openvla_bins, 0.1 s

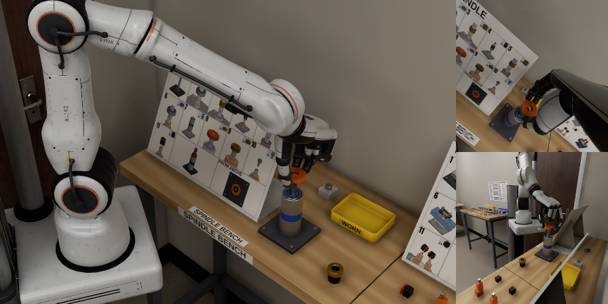R 152 42 1437, 1 78 62, 58 -51 64, 41, tips 21 31 177, 35 93 178, 9 95 178, -14 61 79, -31 59 72. Base. Camera 1078, 1 -80 -60

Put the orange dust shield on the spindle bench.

133 128 118 128 128 128 49 128 128 128 128 128 128 128 128 128 128 128 128 128 128 128 128 128 128
